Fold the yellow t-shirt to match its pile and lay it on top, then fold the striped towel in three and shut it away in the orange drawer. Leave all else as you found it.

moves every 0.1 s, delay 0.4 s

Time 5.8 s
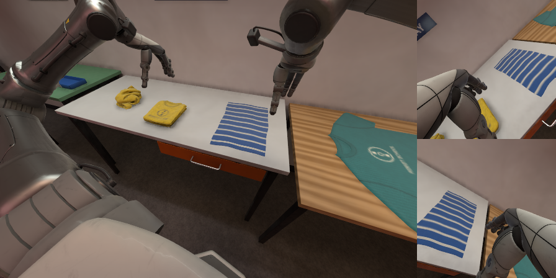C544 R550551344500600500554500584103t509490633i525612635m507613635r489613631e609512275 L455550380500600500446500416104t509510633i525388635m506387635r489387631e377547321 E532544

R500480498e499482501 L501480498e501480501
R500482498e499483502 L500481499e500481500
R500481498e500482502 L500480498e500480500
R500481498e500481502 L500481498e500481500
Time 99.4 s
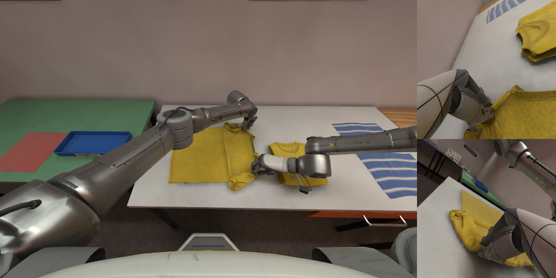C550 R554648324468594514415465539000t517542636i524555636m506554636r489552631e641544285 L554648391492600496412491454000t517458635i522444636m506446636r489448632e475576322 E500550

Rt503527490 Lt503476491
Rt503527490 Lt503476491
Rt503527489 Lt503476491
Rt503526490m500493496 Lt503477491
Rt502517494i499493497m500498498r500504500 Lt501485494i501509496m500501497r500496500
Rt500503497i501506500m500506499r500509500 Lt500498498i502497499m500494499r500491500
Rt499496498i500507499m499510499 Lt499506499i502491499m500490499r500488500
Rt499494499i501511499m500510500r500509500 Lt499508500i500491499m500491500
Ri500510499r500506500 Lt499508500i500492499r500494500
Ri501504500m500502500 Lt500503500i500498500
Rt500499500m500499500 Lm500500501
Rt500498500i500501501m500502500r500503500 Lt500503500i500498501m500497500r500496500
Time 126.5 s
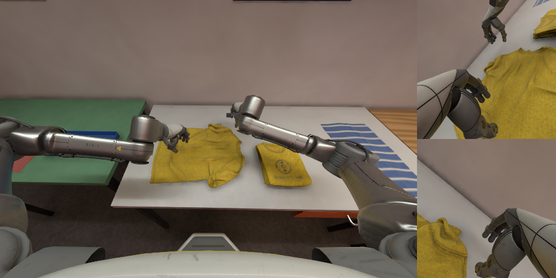C550 R536629391499599513494487599048t513518634i525583635m506582635r488583632e608593305 L469626345501600502452502412050t513482634i524415636m507416635r489416631e371563301 E500550

Rt500505499i500497499m500498499 Lt500496500i500503500m500501500e501496502
Rt500500501i500499500m501500500 Lt500502500i501500500m500501500
R501499499t500502500i500499500m500499500
Rt500499501i500502501m500501501r500501500 Lm500501500
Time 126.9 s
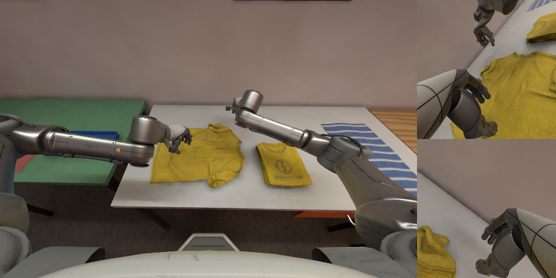C550 R538628400500599515500485599038t514522634i525577635m506577635r488577632e605592308 L472624341501600502450502413046t514479634i525417636m506417635r489419631e372563302 E500550

R498499499499500500500m500501500 L502500498
R495499499497500500500t500499500i500502500m500502500 L504502496t500499500i499502500r500501500
R491499499495500500500r500501500 L506505493499501500500
R488500498494500500500r500500499 L507506492t500493499i499504499m500501500r500503500
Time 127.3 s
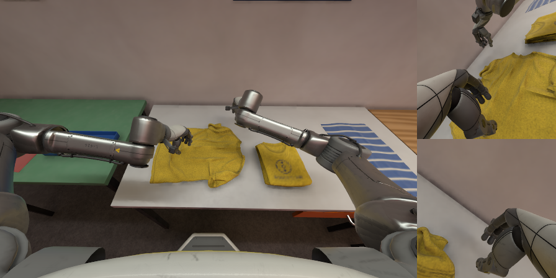C550 R538628401500599515500485599035t514524634i525576635m507576635r488577632e604592308 L473624341501600502449502414043t514478634i525419635m506419635r489419631e372562302 E500550

R485500497493500500500t500498500i500502500m500502500r500502500 L508508491500501501500t500499500i500502500m500502500r500502500
R484501498492500500500t500499500i500501500m500501500r500501500 L509509490500502501500t500498500i500502500m500501500r500503500
R485501499491501500500t500497500i500503500m500503500r500503500 L510510490t500493499i500505500m500502500
R485502498490500500500t500499500i500501500m500501500r500501500 L509510491500502500500t500499500i500501500r500502500
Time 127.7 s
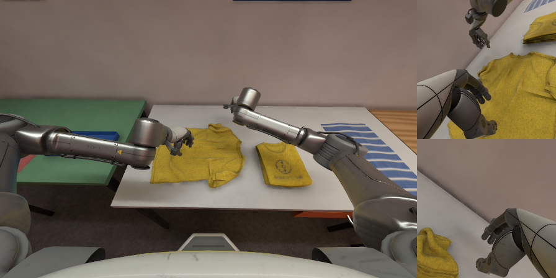C550 R535628400500599510500490599038t514524634i525578635m507578635r488578632e602591310 L474625339501600501448501414041t514478634i525421635m506419635r489420631e373563303 E500550

R486503498491500500500t499496500i500503500m500503500r500503500 L509511491500502500500t500502500r500502500
R487504498491500500500t500499500i500501500m500501500r500501500 L509511491t500498500i500502500m500501500r500503500
R488504499491500500500t499496500i500504500m500503500r500504500 L509511492499502500500t500502501i500500501r500501500
R490504499491500500500t500499500i500501500m500501500r500501500 L508511493t500498500i500503500m500503500r500503500
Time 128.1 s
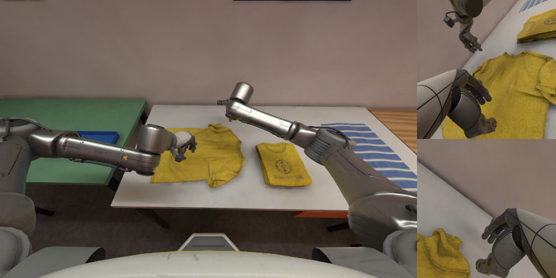C550 R529629399500600500501500600040t514522634i525579635m507580635r488580631e596589315 L478629336500600501447501415035t515474634i524424635m506421635r489423631e376568304 E500550

R490505499491500500500t499496500i500504500m500504500r500504500e482491510 L508511494500502500500t500498501m500504501
R492506499491500500500t500499500i500501500m500501500r500501500 L508511494t501496500i500504499r500503500
R493505499492500500500t499497500i500503500m500503500r500504500 L507511495500501500500i500502500m500505500
R494506499493500500500m500502500 L507511495500501500500t500497499i500503500m500501499r500502500
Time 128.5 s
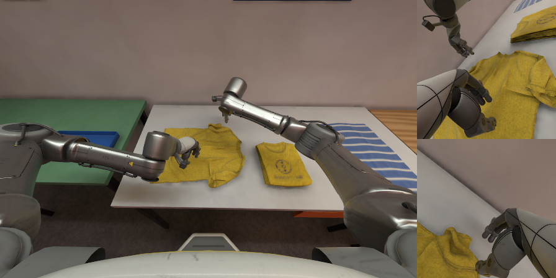C550 R524631399500599486501514599046t513520634i525582635m507582635r488582631e588587319 L481633333500600500445500417032t515472634i524426635m506423635r489425631e379573305 E500550

R494508499 L508512496500501500500t500501500i500499500m500502499r500500501
R495511498499500500500 L507513496t499500500i501500500r500501500e508508503
R497514497 L507513496t500494499i500503499m500503500r500501500e507508502
R497515498 L507513497t500499500i500502500m500501500r500502500
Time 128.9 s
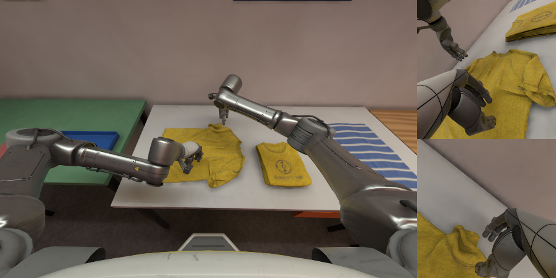C550 R520635398500596472501528596052t513517634i525585635m507585635r488586631e582584322 L485639331500600500443500418025t515470634i525429635m506428635r489428631e381578305 E500550

R497516498 L506513498t500499500i499500500m500499500
R498516498 L504512498t500495499i500503500m500501500
R500514499 L502511498t500500501i500500501
R501512499 L501509498t500496499i500502499m500501500
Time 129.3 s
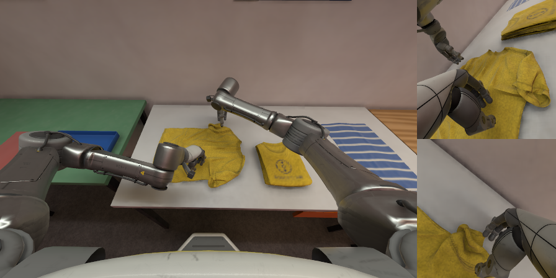C550 R518640398500595469501531595054t513515634i525586635m507587635r488588631e578586322 L488645329500600500442499418020t516467633i525431635m506430635r489430631e384582306 E500550

R500509498 L501506499t499503501i500499500
R500506498 L500504499m500500501
Lt499502501i500498501m500499501r500501500
Ri500501500 Lt500495499i500502500m500501500r500504500
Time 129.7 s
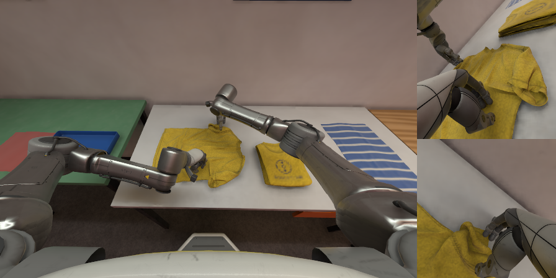C550 R517646398500595469501531595054t513515634i525586635m507587635r488588631e576589321 L489650329500600499443499418017t516465634i525432635m506431635r489431632e386586305 E500550

Lt501488497i500505499m500503499r500505500
Lt501491498
Lt500497499i500502500r500503500
Ri500502500 Lt499502500
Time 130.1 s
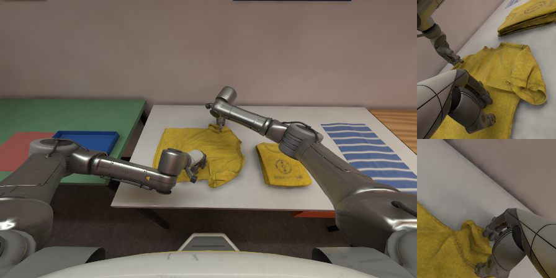C550 R517648398500595470501530595054t513515634i525586635m507586635r488588631e576590321 L489651329500600500442500418019t516466634i524432635m506431635r489431632e386588304 E500550

Rm500501500 Lt499504501i500499500r500502500
Li500498501m500500501
Lt499503502m500499501
Ri500502501 Lt499503501
Lr500501500
Lt500501500i500499500m500501500
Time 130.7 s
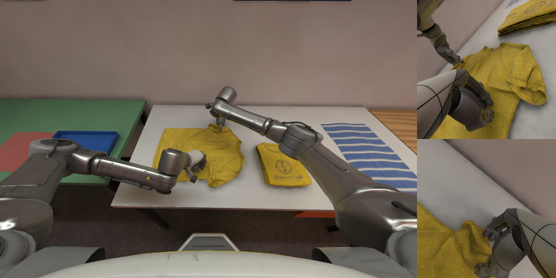C550 R517648398500595470501530595054t513515634i525586635m507586635r488588631e576590321 L489651329500600500442500418008t517459632i525436635m506433634r489437632e386588304 E500550

R501501499i501503500
R501502500m500501501
R501502502499500500500
R501502503
R501503504i500505500m499502500
R502503505
R502503506500500500500m500503500
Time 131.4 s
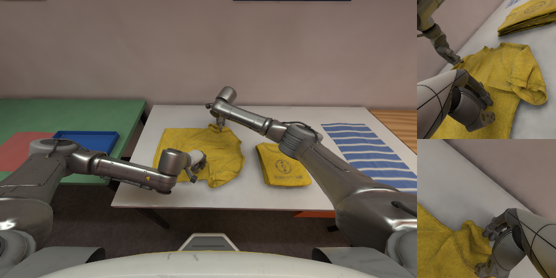C550 R517649398500595470501530595054t513515634i525585635m507586635r488588631e576590321 L489651329500600500442500418011t516462634i524436635m506434635r489439632e386588304 E500550

R502503506501500500500i501506501
R502503506i501507501m500504501
R502502506501501500500
R502503506
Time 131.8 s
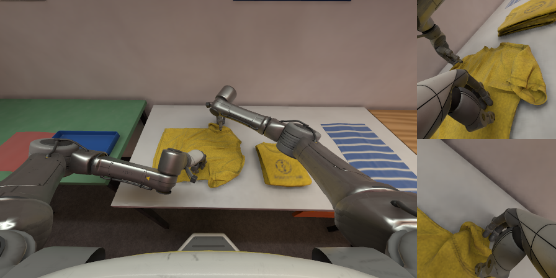C550 R517649401500595470500530595053t513515634i525585635m506585635r488588631e574589322 L489651329500600500442500418011t516462634i524436635m506434635r489439632e386588305 E500550

R502503506501500500500i500507500
R502503506
R503503506501500500500i500507500
R503503506501500500500i501507500
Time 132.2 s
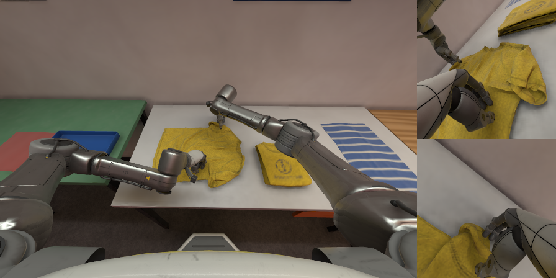C550 R517649404500596472501528596054t513515634i525585636m506587635r488588631e572589323 L489651329500600500442500418011t516462634i524436635m506434635r489439632e386588305 E500550

R503503506501500500500
R503503506502500500500m501502501
R502504506502501500500
R502504506502501500500 Lm500499501
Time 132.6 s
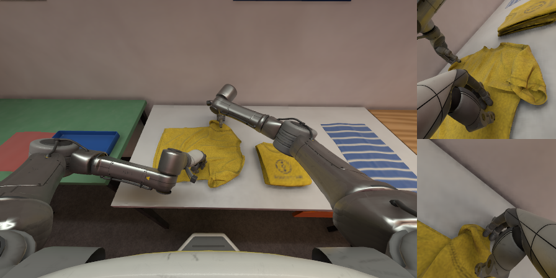C550 R518649407500597474500526597055t513515634i525587635m506587635r488588631e571588323 L489651329500600500442500418011t516462634i524436635m506434635r489439632e386588305 E500550

R502504506502500500500i500504500m500502500
R503504505502500500500
R503504505502500500500
R503503505502500499500i500504500
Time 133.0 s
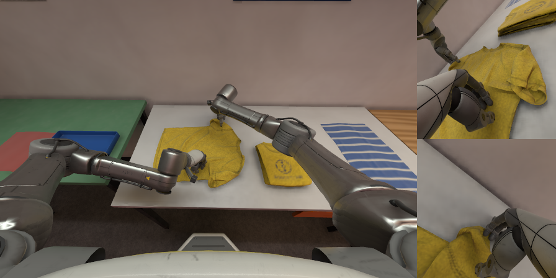C550 R518649410499597477501523597056t513515634i525588635m507587636r488588631e570588323 L489651329500600500442500418011t516462634i524436635m506434635r489439632e386588305 E500550

R503503505502500499500
R502503504
R502503503501501500500i500503501m499502501
hold
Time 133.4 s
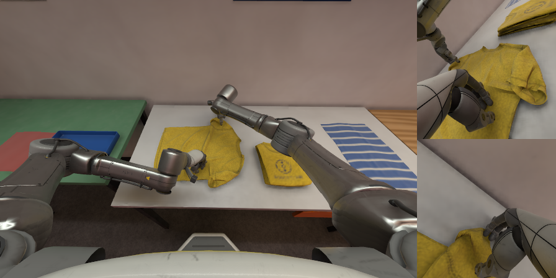C550 R519649413499598481500519598055t513515634i525587635m507587635r488588631e569588323 L489651329500600500442500418011t516462634i524435635m506434635r489439632e386588305 E500550

R502503500
hold
hold
L501494500
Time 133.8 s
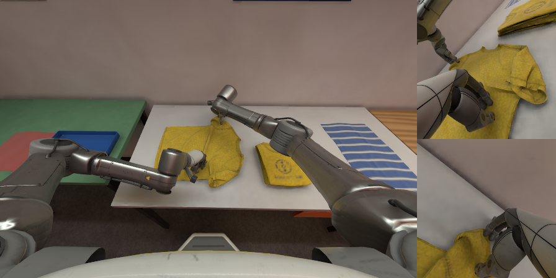C550 R519650415500599484501516599055t513515634i525587635m507587635r488588631e568588324 L489651329500600500442500418011t516462634i524435635m506434635r489439632e386588304 E500550

L500487500t500501500i500499500r500499500
Rm500503501 L499480501t499505501i500496501m500497500r500494500
Ri501505500 L498476502500499500500t499504501i500498501m500499500
L493476506500497500500t499506501i500495501m500496500r500491500e494479506
L487477510500495500500t500502500i500499500m500499500r500497500
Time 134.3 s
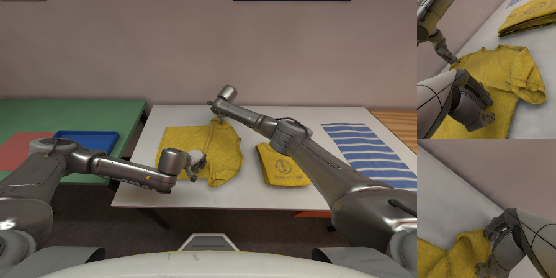C550 R519650416500599485501515599055t513515634i525586636m506586635r488588631e568588324 L489651329500600500442500418012t516462634i524435635m506434635r489439632e386587305 E500550

L480479515500494501500t499504500i500496500m500496500r500495500
L474480519500494501500t500500499i500500499m500501500r500500499
Ri500503500 L468482524500493500500t500503500i500497500m500497500r500497500
L465484526500493500500t500501500i501500500m501500500r500499500
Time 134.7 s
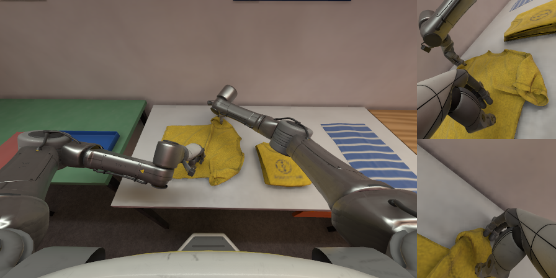C550 R519650416500599485501515599055t513515634i525587636m506587635r488588631e568588323 L486641331500600500445500417021t515468635i524431636m506431636r489431632e384581307 E500550

Rm501503501 L464486528500494500500t499504500i500496500m500496500r500496500
L464487530500494500500t500501500i500499500m500499500r500499500e482473488
L465490530500493500500t499504500i500496500m500496500r500496500e486476490
Rm500503501 L468493531501493501500t500501500i500499500m500499500r500499500
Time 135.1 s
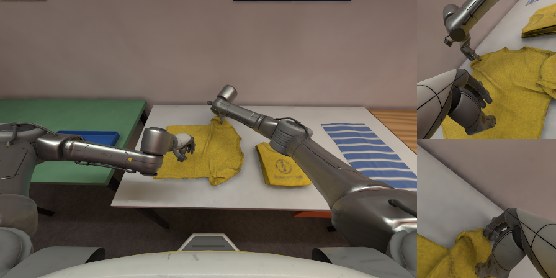C550 R519650416500599485501515599055t513515634i525587635m506587635r488588631e568588323 L475633340500600500453500412025t515470634i524429635m506429636r489428631e377572304 E500550

Rm500503500 L472496530501493500500t499504500i500496500m500496500r500496500
Ri500502500 L476497530501492500500t500501500i500499500m500499500r500499500
L479499530502491500500t499504500i500496500m500496500r500496500
L481500531503490500500t500501500i500499500m500499500r500499500
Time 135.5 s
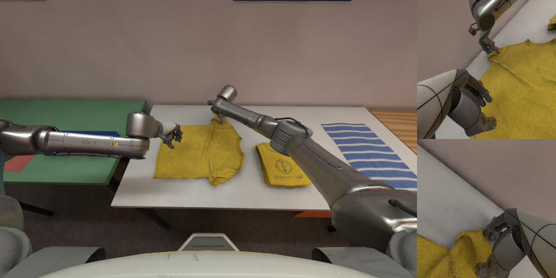C550 R519649416500599485501515599055t513515634i525587635m507587635r488588631e568588323 L460628352500600499461499408031t515473634i525426636m507426636r489425631e369561298 E500550

L482501532503490500500t499504500i500496500m500496500r500496500
L482502533503489500500t500501500i500499500m500499500r500499500e507505507
L483503535503489500500t499504500i500496500m500496500r500496500e509504510
L485503536504490500500t500501500i500499500m500500499r500499500
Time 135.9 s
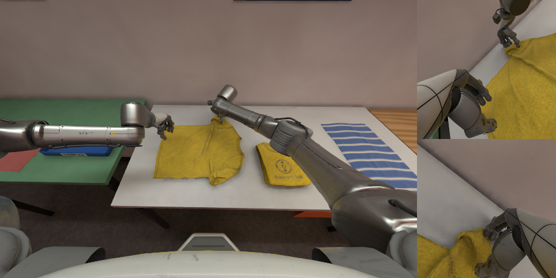C550 R519649416500599485501515599055t513515634i525587635m507587635r488588631e568588323 L450627364500600500471501404035t514475634i525423636m507423636r489423631e367558296 E500550

Ri500502500 L488504534504491500500t499504500i500496500m500496500r500497500
Rm500502501 L490505529503492500500t500501500i500499500m500499500r500499500
L493505522502494500500t499504500i500496500m500496500r500496500
Ri500501500 L495504516502495501500t499505500i500496500m500496500r500495500
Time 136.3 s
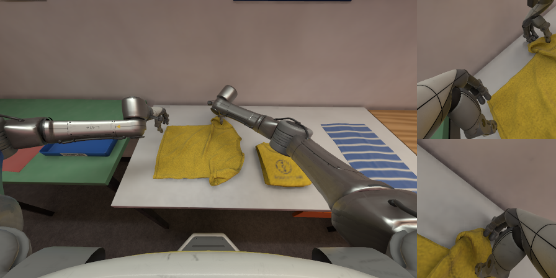C550 R519650416500599485501515599055t513515634i525587635m507587635r488588631e568588323 L441629380501600504488504401043t514479634i525419636m507419636r489419631e369559298 E500550

L498501508m500496500r500496500
hold
L501499499
Ri500501501
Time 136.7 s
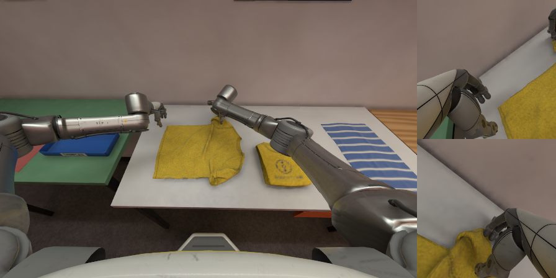C550 R519650416500599485501515599055t513515634i525587635m507587635r488588631e568588323 L437631392501600507498507400049t513482634i525416636m507417635r489416631e372563302 E500550

hold
hold
Rm500502501 L502499499
Ri501501500
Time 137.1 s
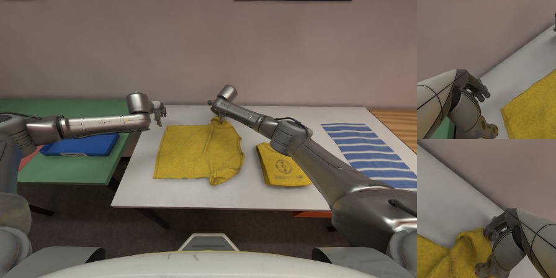C550 R519650416500599485501515599055t513515634i525587635m507587635r488588631e568588323 L437631393500600508500508400055t513485634i525414636m507414635r489413631e373564303 E500550

L502499500
hold
hold
Ri500501500
R502501498 L501501500t500499500i500501500m500501500r500501500
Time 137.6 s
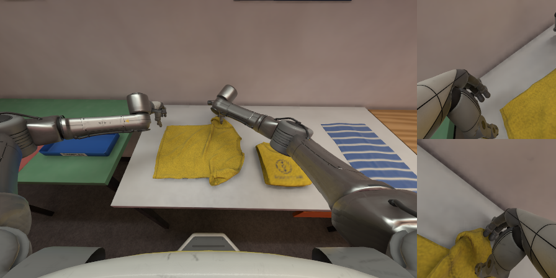C550 R519649416500599485501515599055t513515634i525587636m507587635r488588631e568588323 L437631393500600508499508400055t513485634i525414636m507414635r489413631e373564303 E500550

R502499497500500501500 L502503501499500500500
R502495497t500499500i500501500m499503501 L504507503t500498500r500503500
R502489497501500500500e504494502 L505509504498500500500t501493499i500503499m500501499
R501485497502499500500 L505511505498500500500t500498500i500502500m500502500r500501500
R502485496502499500500m500499499 L505511506498500500500t501497500i500504500m500505500r500503500
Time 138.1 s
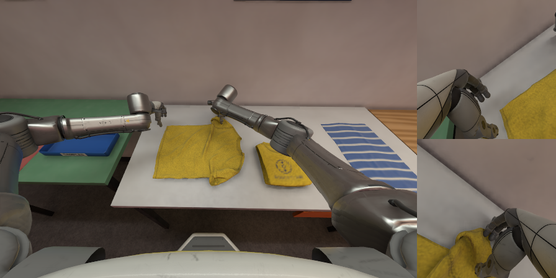C550 R519649416500599485501515599055t513515634i525587635m507587635r488588631e568588323 L437631393500600508499508400055t513485634i525414636m507414635r489413631e374564303 E500550

R502489495502500500500t500499500m501499499r500501500 L505511505498500500500t500498500i500504500r500504500
R502494495502500500500 L504508504t500498500i500501500m500499500
R504497492502500500500t500498500i500501500r500502500 L503505502499500500500t501492499i500504500m500501500
R506498488502500500500 L503504502t500499500i500501500m500502500
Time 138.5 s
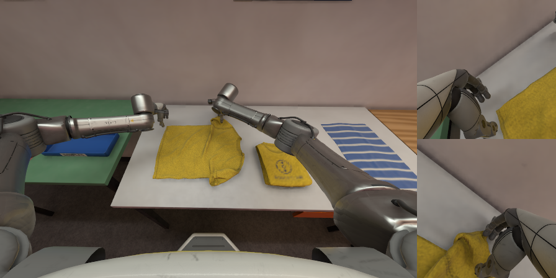C550 R519645415500599487500513599058t513515634i525588635m506590636r488588631e572587323 L438636396500600505499505400048t513481634i525416635m507416635r489416631e376566305 E500550

R507498485502500500500m500501500 L503503502t500496500i500503500r500501500e507500506
R508498483502500501500i500501500 L503503501500500500500t500502500i500499500
R509498481502500501500t500499500i500501500m500501500r500501500 L503503501499500500500i500499500
R510499479502500500500 L503503501i500499500
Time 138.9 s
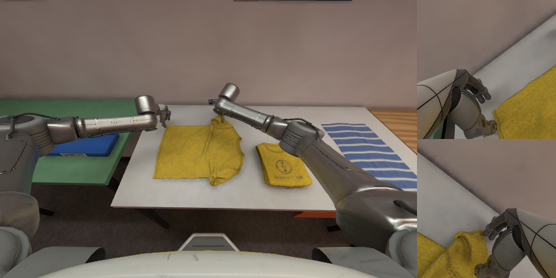C550 R520643413500599490500510599058t513514634i525588635m507589635r488589631e576588322 L440640397500600503499503400043t514478634i525419635m507417635r489419631e379568307 E500550

R509499479502500500500t500498500i500501500m500501500r500502500 L503502502i500501500
R509499478502500500500 L502502501500500500500i500501500
R508499478i500502500m500502500e517504491 L501502500
R507499479501499500500 L501503500499500500500
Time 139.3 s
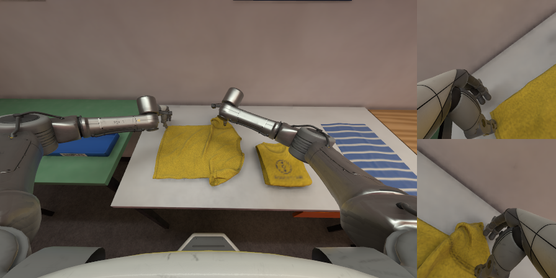C550 R523643406499600494500506600060t512512634i525589635m507589635r488590631e584591318 L441642398500600501499501400040t514477634i525420635m507421635r489420631e381568308 E500550

R506500481502500500500t500499500 L501503500t500499500i500501500
R504500483502500500500 L501504500t500494500i500504500m500502500
R504502483501500500500 L500505499t500499500i500501500m500501500
R503506483 L500505499t500501500i500499500
